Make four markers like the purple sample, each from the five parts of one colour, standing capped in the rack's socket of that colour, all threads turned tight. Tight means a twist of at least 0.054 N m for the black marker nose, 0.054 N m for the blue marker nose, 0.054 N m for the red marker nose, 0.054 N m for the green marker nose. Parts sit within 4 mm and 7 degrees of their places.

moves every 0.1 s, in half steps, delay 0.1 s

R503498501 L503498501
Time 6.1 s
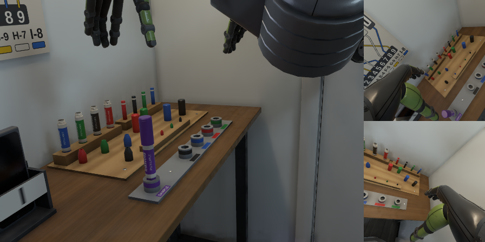C518 R537525471500600500430500572096t515488623i521606624m504606625r487607622l472604602e610525475 L475510402500600500570500428096t515512623i521394624m504394625r487393622l472396602e529502334

R502500499
R499510494494498502500
R497524484486494504500
R495540474478492505500e528512490
R496554460468490507500e541516489
R499564448458492509500e553520481
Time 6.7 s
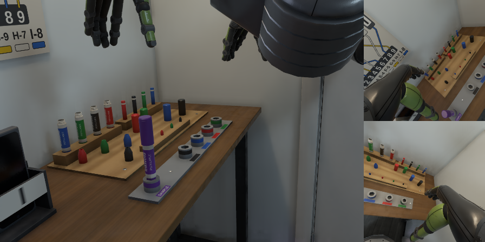C518 R536530467498600491428505569096t515488623i521606624m504606625r487607622l472604602e614527473 L475510402500600500570500428096t515512623i521394624m504394625r487393622l472396602e529502334

R503568436446494512500e563522475
R509568424437500514500e575520472
R518560420430508515500e582516469
R523546422424516516500e588510466
R525534432420524513500e587504464
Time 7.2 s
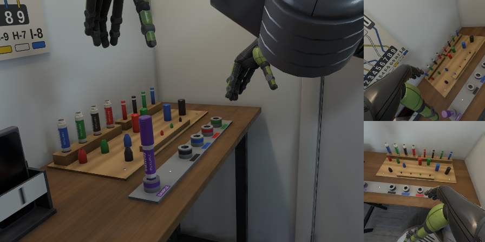C518 R537548447488581443424530558096t515488623i521606624m504606625r487607622l472604602e632532467 L475510402500600500570500428096t515512623i521394624m504394625r487393622l472396602e529502334

R529524446420532511500e587498464
R531516467425538508500e586494467
R531512486430542504500e580490468
R529510502437544501500e571486472
R528512514445542500500e561484476
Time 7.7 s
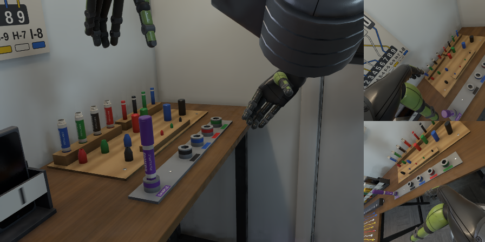C518 R543552433459524412436561546096t515488623i521606624m504606625r487607622l472604602e655531458 L475510402500600500570500428096t515512623i521394624m504394625r487393622l472396602e529502334

R527512521456536499500e550484480
R522510521469528498500e537488484
R515508515480520498500e524492490
R508504508488510498500
R503500503
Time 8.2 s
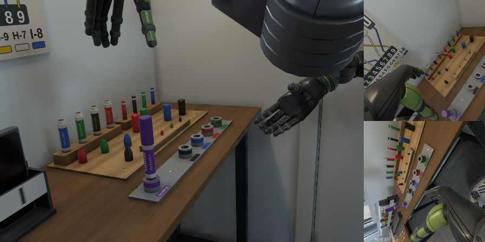C518 R548554438433493426450578538096t515488623i521606624m504606625r487607622l472604602e668527453 L475510402500600500570500428096t515512623i521394624m504394625r487393622l472396602e529502334

hold
L501498502
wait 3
R501498502
hold
R502498504
hold
hold
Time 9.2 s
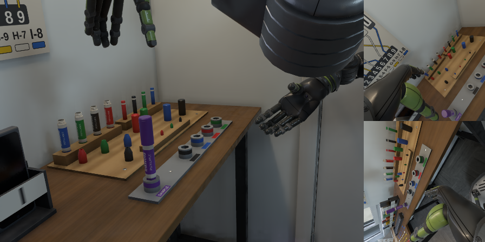C518 R548554439433492426451579537096t515488623i521606624m504606625r487607622l472604602e668527453 L475510402500600500570500428096t515512623i521394624m504394625r487393622l472396602e529502334

hold
Lr500501500
Li501500500m501500500r500518501l500505503
Li502500500r501547490l503533506
Li502500500m502500500r502562461l507560489
Lr502544450l507557460
Lr502518457l502529455
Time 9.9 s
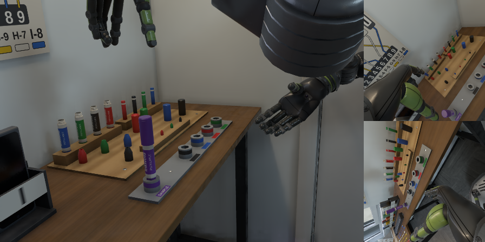C518 R549554439433492426451579537096t515488623i521606624m504606625r487607622l472604602e668527453 L475510402500600500570500428096t515512623i523395624m505394625r488442609l476431608e529502334

Ll500505470
Ll500499489
Lt500496501i501506501m500505500r500500498l501500496
L492506506500498500500t500488501i500515501m500512500l501500498
L481514511500494500500i500514501m500512500
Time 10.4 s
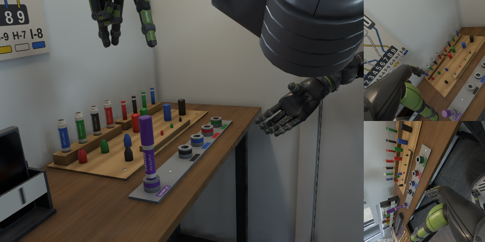C518 R549554439433492426451579537096t515488623i521606624m504606625r487607622l472604602e668527453 L475510402500600500570500428096t515510624i524399625m506397625r490460566l478461560e529502334

L474516516500492500500t500487500i500511500m500512500
L469518518500492500500t500488500i500511500m500512500
L465522520498492501500t500487500i500511500m500512500
L464526522501490502500t500487500i500511500m500512500
L460528524501488502500t500498500i500501500m500501500
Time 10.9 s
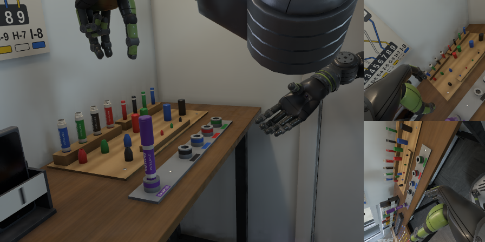C518 R549554439433493426451579537096t515488623i521606624m504606625r487607622l472604602e668527453 L468515406500600500574499433060t515491624i523418626m506415625r490460566l479461560e525502336

L458530525500488500500t501486499i500506499m500506499r500500498l500500498
L456530524500488500500t500497500i500504500m500505500r499500500l500500499
L456530524501488502500t500497500i500504500m500505500r500500501
L457530525501488502500t500496500i500503500m500502500r500500501
L459530526501488502500t501482496i499509498m500507498r500499498l501500498
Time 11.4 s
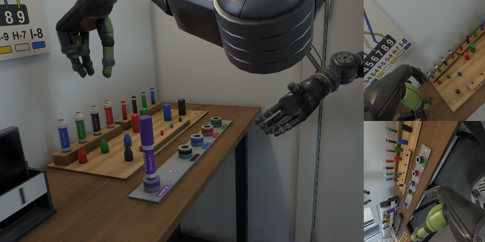C518 R548554439433493427451579537096t515488623i521606624m504606625r487607622l472604602e668527453 L456524412500600500581500442041t515481624i523426625m506424625r490460566l478461559e519502342

L458530525501488502500t499500500i500499500m500501500r500499500l500500501
L459530522501488502500t499506501r500500501
L461528521498488501500i501495501
L462526523498488501500
L466522521501490502500
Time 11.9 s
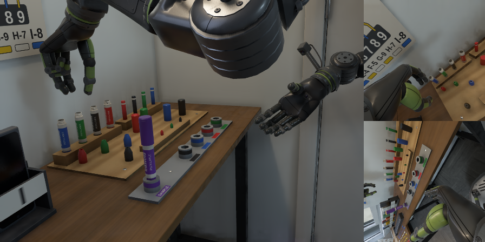C518 R548554439433493427451579537096t515488623i521606624m504606625r487607622l472604602e668527453 L444533418501600500587499451039t515479624i523426625m506426625r490460566l478461560e513505352

L469522518501492502500
L474518516501492502500
L478514514500492500500
L489508509
L497500503
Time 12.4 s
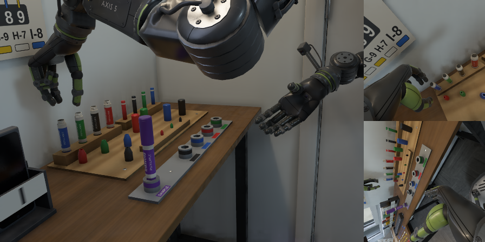C518 R548554439433492427451579537096t515488623i521606624m504606625r487607622l472604602e668527453 L435539423501600500591499459040t515481625i524426625m506426625r490460567l478461560e510507361

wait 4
L503496501
hold
hold
Lt500497500i500503500m500503500
L501500502501494502500t501494499m500502500r500500499l501500499
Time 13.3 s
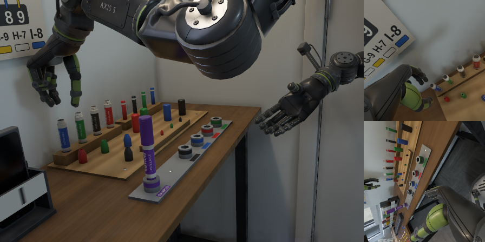C518 R548554439433492426451579537096t515488623i521606624m504606625r487607622l472604602e668527453 L435539423500600500591500459040t515481625i524426625m506426625r490460567l478461560e510507361

L498502505501488502500t500498500m500502500l501500500
L496504506500486500500t500494499i500502499m500502499l501500499
L494506507498484501500t500501500i499500500m500501500l500500501
L493506505498484501500i500499500
L495506504500484500500
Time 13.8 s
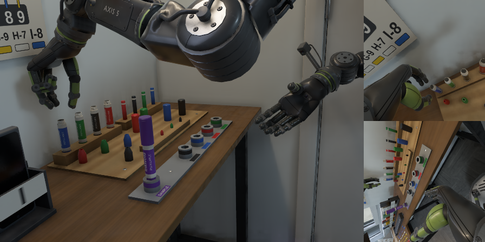C518 R548554439433492426451579537096t515488623i521606624m504606625r487607622l472604602e668527453 L433541425500600500596500470032t515476624i523429625m506429625r490460566l479461560e510509365

L496506506501484502500
L496504506501484502500
L496504506500484500500l500500499
L496506506500484500500
L496504506498484501500
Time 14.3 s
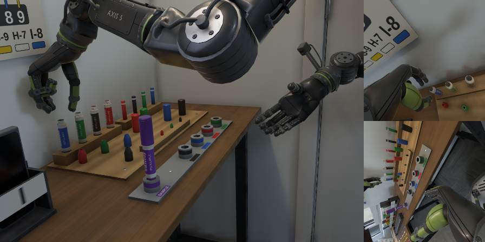C518 R548554439433492426451579537096t515488623i521606624m504606625r487607622l472604602e668527453 L431543426500600500599500485034t515477624i524428625m506429625r490460566l478461560e510510370

L498504505498488501500
L499506503
L501508502
R502498499 L502508499
L504510498
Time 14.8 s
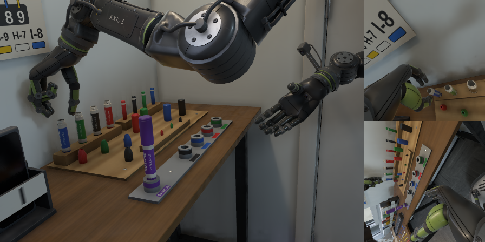C518 R548554439433492426451579537096t515488623i521606624m504606625r487607622l472604602e668527453 L430546427500600499600500492034t515477624i524428625m506429625r490460566l478461559e510511373

L502508499
L503508501
L503508501
L502510499
L502510499
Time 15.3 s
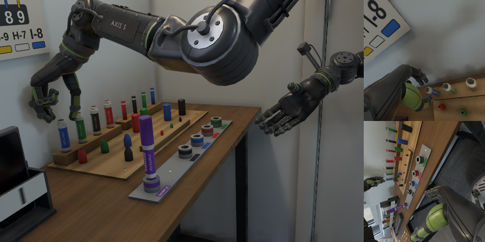C518 R548554439433492426451579537096t515488623i521606624m504606625r487607622l472604602e668527453 L431549427499600499600500492034t515477624i524428625m506429625r490460566l478461559e511512373

L502510499
L502508499
L502508499
L503508501
L503508501
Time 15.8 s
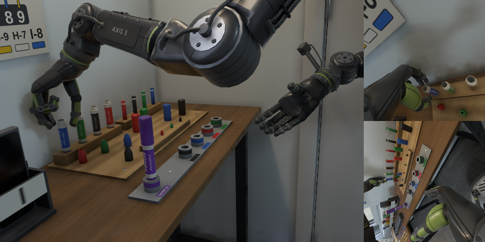C518 R548554439433492426451579537096t515488623i521606624m504606625r487607622l472604602e668527453 L430552426500600499600500492034t515477624i524428625m506429625r490460566l478461559e512513373

L503508501
L503508501
L503508501
L503508501
L502508499
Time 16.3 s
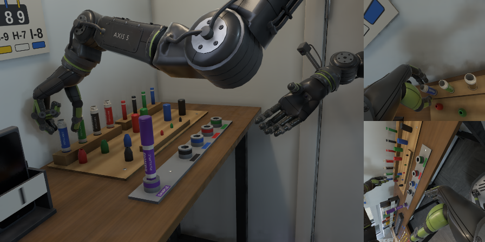C518 R548554439433492426451579537096t515488623i521606624m504606625r487607622l472604602e668527453 L431555426500600499600500492034t515477624i524428625m506429625r490460566l478461559e513513374

L502508499
L503506501
L503502501
hold
hold
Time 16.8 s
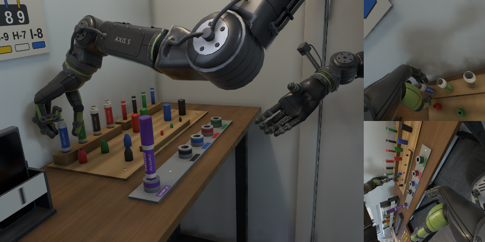C518 R548554439433492426451579537096t515488623i521606624m504606625r487607622l472604602e668527453 L431557426499600499600500492034t515477624i524428625m506429625r490460566l478461559e513514374

Lt500496500i500504500m500505500
hold
Lt500496500i500504500m500505500
Lt500497500i500504500m500505500
Lt500497500i500504500m500505500
Lt500497500i500504500m500505500
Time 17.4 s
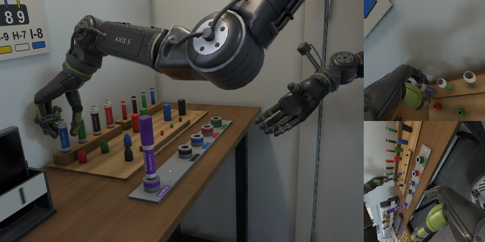C518 R548554439433492426451579537096t515488623i521606624m504606625r487607622l472604602e668527453 L431557426499600499600501492022t515472624i524435625m506437625r490460566l478461559e513514374

Lt500496500i500505500m500505500
Li500505500m500505500
Lt500496500i500505500m500505500
Lt500501500i500505500m501500500
Lt500499500i500501500m500501500
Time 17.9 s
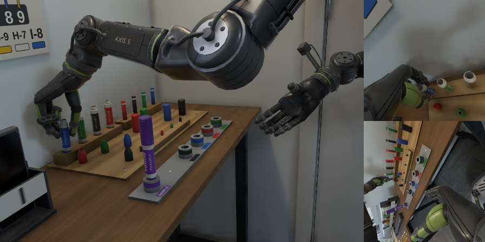C518 R548554439433492426451579537096t515488623i521606624m504606625r487607622l472604602e668527453 L431557426499600499600501492014t515470625i524441626m506442626r490460566l478461559e513514374

Lt500491498i499503499m500504498
Lt501483495i499505497m499508496r500500497l501500497
Lt501486496i499505498m500507497
Lt502486496i499507498m500507497r500500497
L503494501i498507498r500500497l501499497
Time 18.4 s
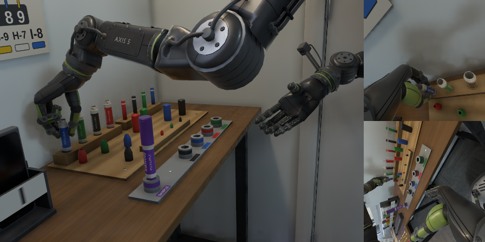C518 R548554439433492426451579537096t515488623i521606624m504606625r487607622l472604602e668527453 L431557426499600499600501492011t515467624i524441625m506442625r490460563l479461557e513514374

L503486501
L502478499r500500497
L502472499r500499497l500500498
L501470502
L503468501r500499498l500500498
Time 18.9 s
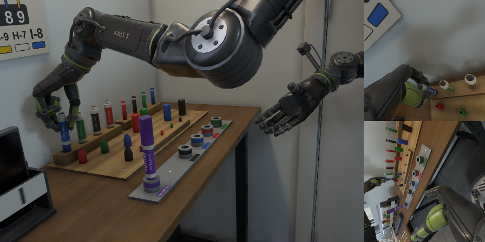C518 R548554439433492426451579537096t515488623i521606624m504606625r487607622l472604602e668527453 L431553426499600500600501492011t515468624i524441625m507443625r490459559l479460553e513513374

L504466498500498500500
L504464498r499499498l500499499
L510466502500498500500
L527474506500496500500
L541484508500494500500r500498499l500499499
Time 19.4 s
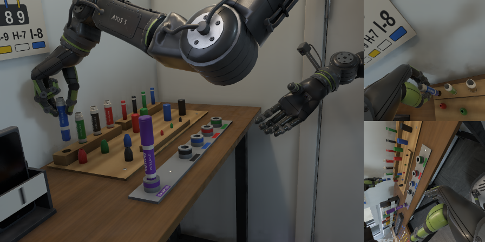C518 R548554439433492426451579537096t515488623i521606624m504606625r487607622l472604602e668527453 L433544427499600500600501494011t515468624i524441625m507443625r490458556l478459552e512512373

L550492511500494500500
L556496513500496500500t502485495i499508497
L560498513499496498500t502484495m499508496
L562498512499494498500t502486495i499507497
L564498512500494500500t502485495i498508497
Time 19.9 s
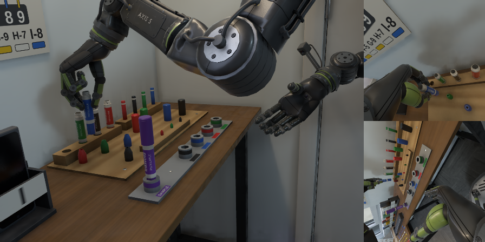C518 R548554439433492426451579537096t515488623i521606624m504606625r487607622l472604602e668527453 L448543430499600500600501500011t515467624i524441625m506443625r490457556l478458551e518517372

L566498513500494500500t502482494i498509497m500508496
L566498513499492498500t502481493i498510496m500509496e525514498
L567498514499492498500
L568496512500494500500
L568496512500494500500
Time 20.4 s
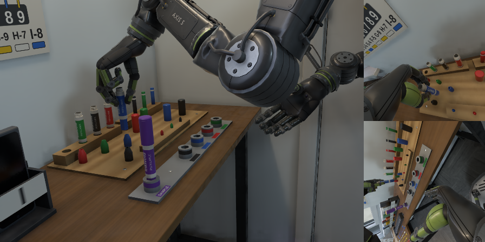C518 R548554439433492427451579537096t515488623i521606624m504606625r487607622l472604602e668527453 L464543433499600500600501506010t516467624i524441625m507443625r490457556l478458551e524521372

L568498512499494498500
L566498513499494498500t502484495i498509497m499508496
L566496511500494500500t502486496m499507497
L564496512500494500500t502485495m499508496
L565500513499494498500t501487496i498508498m500506497
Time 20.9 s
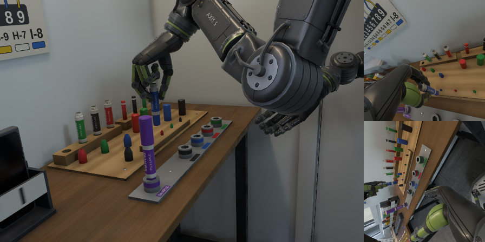C518 R548554439433492426451579537096t515488623i521606624m504606625r487607622l472604602e668527453 L482542436499600500599501511010t516467624i524441625m506443625r490457556l478458551e533525373

L563502514499494498500e523512512
L559504511500494500500
L552508508500496500500
L544516505500496500500
L535522505500496500500
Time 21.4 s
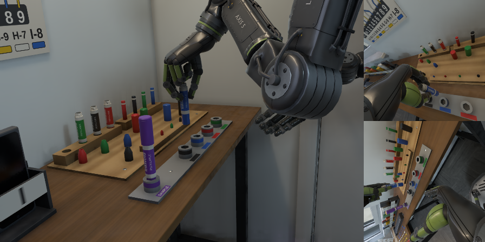C518 R549554439433492426451579537096t515488623i521606624m504606625r487607622l472604602e668527453 L498544438499600500599501516011t516467624i524440626m506443625r490457556l478458551e540529376

L528524505499496498500e541510504
L519518505e541510508
L510508502e524506505
Le507502501
hold
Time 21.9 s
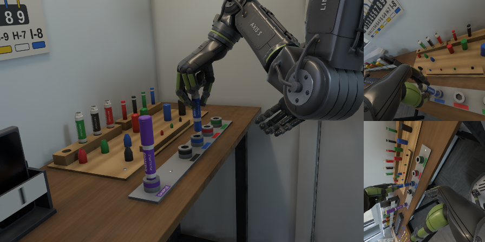C518 R549554439433492426451579537096t515488623i521606624m504606625r487607622l472604602e668527453 L504549439500600500598500519011t516467624i524440626m506443625r490457556l478458551e549531377

hold
hold
hold
L500500500
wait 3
L500500500
L498504501
L497508499
L499508498
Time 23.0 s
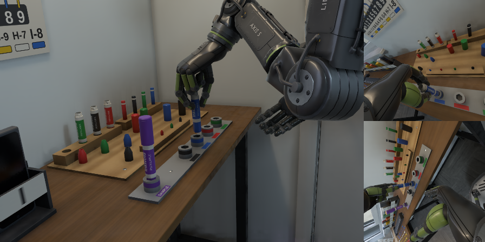C518 R549554439433492426451579537096t515488623i521606624m504606625r487607622l472604602e668527453 L503550439500600500598500519011t516467624i524440626m506443625r490457556l478458551e549531376

L500506500
L500506500501500502500
L500506500i498509497m500505498
L500506500
L500506500
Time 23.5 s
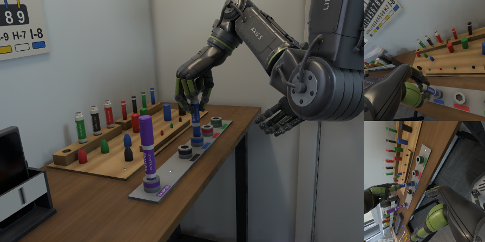C518 R549554439433492426451579537096t515488623i521606624m504606625r487607622l472604602e668527453 L503552439500600500598500519011t516467624i524440626m506443625r490457556l478458551e550531375

L500506500
L500498500t502485495i499509496m499506497
Lt502484495i498510496m499507497
Li498510496
hold
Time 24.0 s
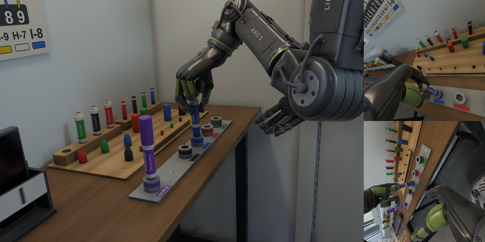C518 R549554439433492426451579537096t515488623i521606624m504606625r487607622l472604602e668527453 L503552438500600500598500519010t515467624i524441625m506443625r490457556l478458551e550531375

hold
hold
L501498502t502487496i499509497m500505498
L501500502i499508497m500504498
L503502501
hold
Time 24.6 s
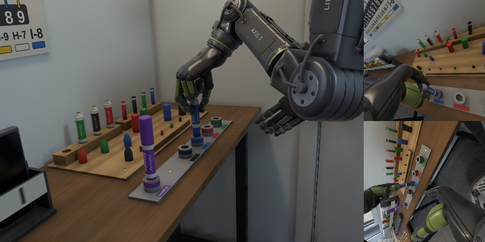C518 R549554439433492426451579537096t515488623i521606624m504606625r487607622l472604602e668527453 L503552439500600500598500519010t515467624i524441625m506443625r490457556l478458551e550531375

L503502501t502486495i498509497m500505498
Lt502484495i498510497m500506498
L500502500t502482494i498511496m500507497
Lm500508497
hold
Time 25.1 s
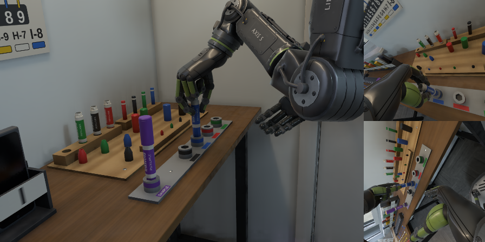C518 R549554439433492426451579537096t515488623i521606624m504606625r487607622l472604602e668527453 L503553439499600501598501519010t515467624i525441625m506443625r490457556l478458551e551531375

Li497511496
hold
hold
Lt503481493
L500502500499506498500
L502502499499512498500
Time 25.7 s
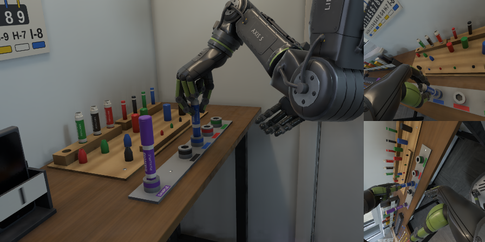C518 R549554439433492426451579537096t515488623i521606624m504606625r487607622l472604602e668527453 L503553439499600500598500518010t515467624i524441625m506443625r490457556l478458551e551531375

L502502499500514500500
L503502501500510500500
L503500501500500500500
L502500499500492500500
L501502502500486500500
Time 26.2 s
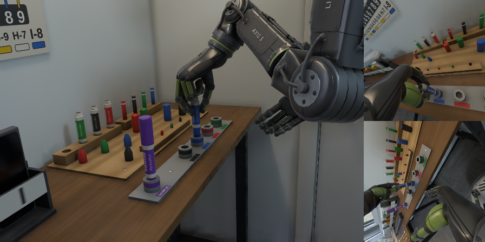C518 R549554439433492426451579537096t515488623i521606624m504606625r487607622l472604602e668527453 L503553438499600500599501512010t515467624i524441625m506443625r490457556l478458551e550530372

L501502502500486500500
L501500502499486498500
L500500500499490498500
L500502500500502500500
L502502499500508500500
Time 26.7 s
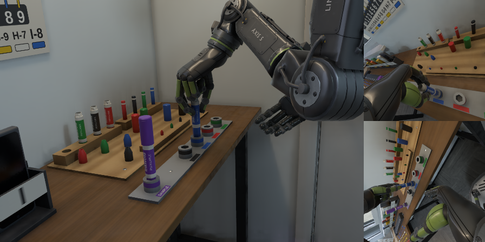C518 R549554439433492426451579537096t515488623i521606624m504606625r487607622l472604602e668527453 L503553438500600500597500523010t515466624i524441625m506443626r490457556l478458551e552531376

L503500501
hold
L501502502t503484494
Lt503487496i498509497m499507497
Lt503485495i498510496
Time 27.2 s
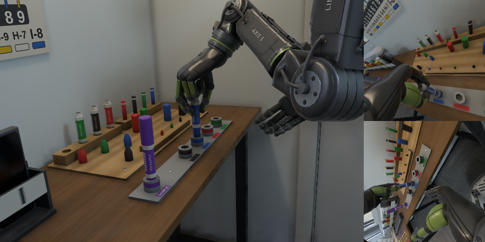C518 R549554439433492426451579537096t515488623i521606624m504606625r487607622l472604602e668527453 L503553438500600500598500520010t515467624i524441625m506443625r490457556l478458551e551531375

Lt503483494i498511496m500508496
Lt504481494
Lm500508496
hold
L501504502
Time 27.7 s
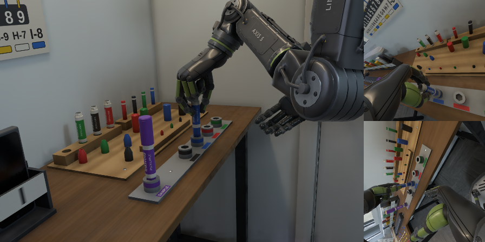C518 R549554439433492426451579537096t515488623i521606624m504606625r487607622l472604602e668527453 L503553438500600500598500520010t516467624i525441625m506443625r490457556l478458551e551531375

hold
L501506502
hold
L500506500
hold
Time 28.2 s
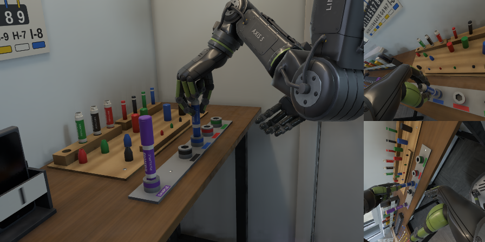C518 R549554439433492426451579537096t515488623i521606624m504606625r487607622l472604602e668527453 L503553439499600500598501520009t516467624i525442625m506443625r490457556l478458551e551531375

hold
hold
hold
L500508500
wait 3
L500498500
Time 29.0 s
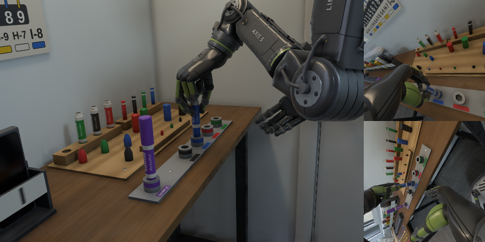C518 R549554439433492426451579537096t515488623i521606624m504606625r487607622l472604602e668527453 L503553439499600501598501519009t516467624i525442625m506443625r490457556l478458551e551531375

hold
L503498501
Lt502488496i497508497m500505498
L502498499
hold
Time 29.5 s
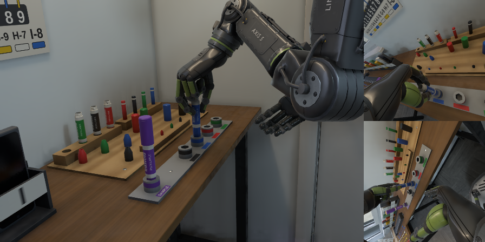C518 R549554439433492426451579537096t515488623i521606624m504606625r487607622l472604602e668527453 L503553439500600500598500519010t516467624i524441625m506443625r490457556l478458551e551531375

Lt502487496
Lm500504498
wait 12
L501502502t502480493i498512496m500508497
L501508502t502478491i498513495m500509496
L501512502
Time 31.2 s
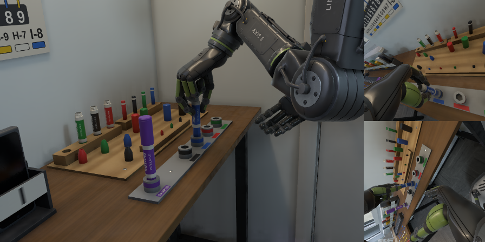C518 R549554439433492426451579537096t515488623i521606624m504606625r487607622l472604602e668527453 L503553438500600500598500519010t516467624i523441625m506443625r490457556l478458551e551531375

L501514502t503475490i498514494m499511495
Lt504472488i497516493m499513493
L500504500t503478492i498512495m499510495
L502506499
L502508499
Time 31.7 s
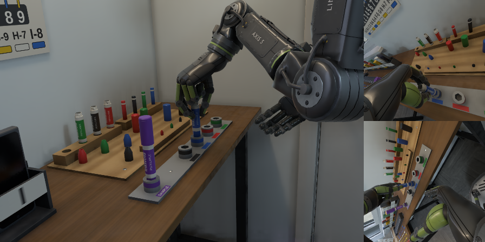C518 R548554439433492426451579537096t515488623i521606624m504606625r487607622l472604602e668527453 L503555439500600500598500519009t515467624i524442625m506443625r490457556l478458551e552531375

L501510502t504478492
L501512502
L501512502
L500512500
L500514500t504475490i497513495m500511496
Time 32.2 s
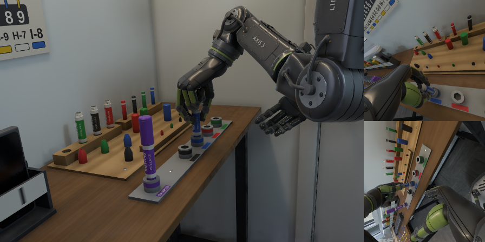C518 R549554439433492426451579537096t515488623i521606624m504606625r487607622l472604602e668527453 L503558439499600500598501519009t515467624i525442625m506443625r490457556l478458551e553531374

Lt505472488i496515494m500512495
Lt505469485i496516493m499514493
hold
L502514499
Lm501513494
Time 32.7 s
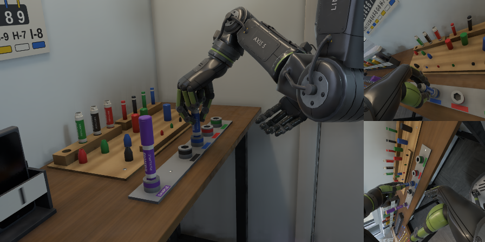C518 R549554439433492426451579537096t515488623i521606624m504606625r487607622l472604602e668527453 L503558439499600501598501519008t514466623i524442625m504444625r490457556l478458551e553531374

hold
L500512500
Lt505471487i496518492
R498498501 L498500501
L500502500
hold
